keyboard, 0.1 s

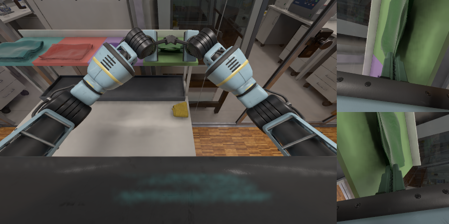R 71 267 608, -21 45 87, 1 -89 46, 3. L -52 266 608, 21 45 87, 0 89 -46, 3. Base. Head 0 52. Camera 1437, 0 78 62, 100 0 0

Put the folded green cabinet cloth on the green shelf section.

R> f3 s3 x3 L> f3 s2 x3
